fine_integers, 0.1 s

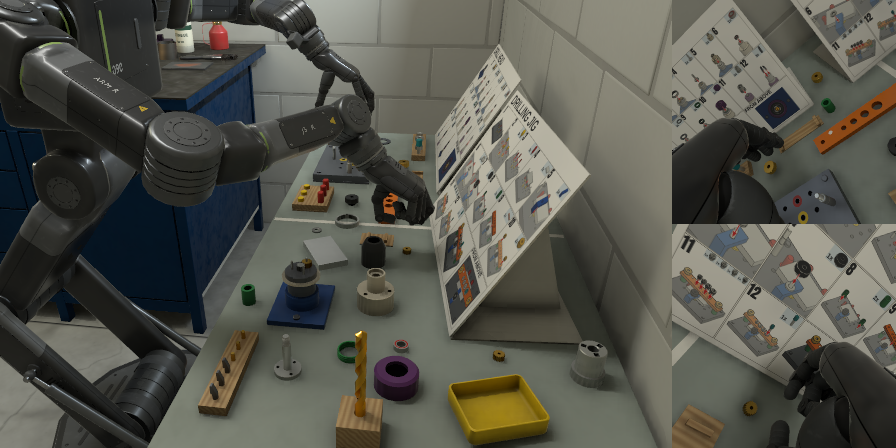R 583 -64 862, -1 -1 -100, 100 -3 0, 11, tips 17 28 106, 18 66 108, 6 44 74, -10 41 66, -21 39 60. L 430 272 971, 0 0 -100, -100 0 0, 96, tips 15 12 123, 21 -106 124, 4 -106 125, -13 -107 122, -28 -104 102. Base. Camera 602 -972 1334, -13 88 -46, 99 15 -1
58328,-6423,86161,22518,21850,-173,1135,1746,2845,10606,1759,6579,10817,629,4382,7379,-965,4050,6624,-2127,3867,5981,42979,27194,97113,22210,-22197,-8,9600,1507,1198,12309,2110,-10565,12424,398,-10619,12530,-1254,-10690,12154,-2814,-10437,10222,0,0,0

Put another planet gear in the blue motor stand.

59375,-5073,83908,21977,22369,8,1155,1746,2858,10677,1760,6560,10816,629,4375,7355,-968,4065,6629,-2108,3866,5983,42976,27183,97115,22212,-22206,-11,9600,1503,1197,12309,2111,-10563,12425,398,-10616,12531,-1256,-10692,12153,-2815,-10435,10223,0,4,1
